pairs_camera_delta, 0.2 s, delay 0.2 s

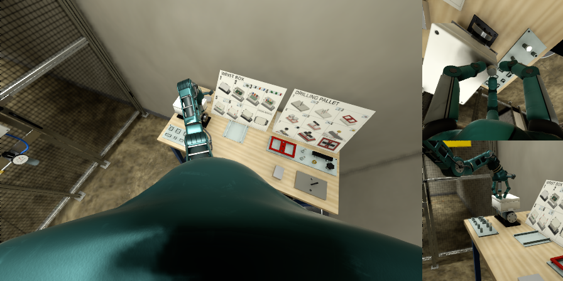R -87 -183 849, 0 46 89, -29 85 -44, 30, tips 0 -23 152, 20 12 153, -20 11 152. Base. Camera 853, 0 -45 -89

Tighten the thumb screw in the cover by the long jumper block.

position x=+1 y=-1 z=+1 rotation rx=+0.2 ry=-2.7 rz=-4.9 grip=-1 thumb thumb_x=+0 thumb_y=+1 thumb_z=+0 index index_x=+0 index_y=+0 index_z=+0 middle middle_x=+1 middle_y=+0 middle_z=+0 | base forward=+0 left=+0 turn_left=+0.0
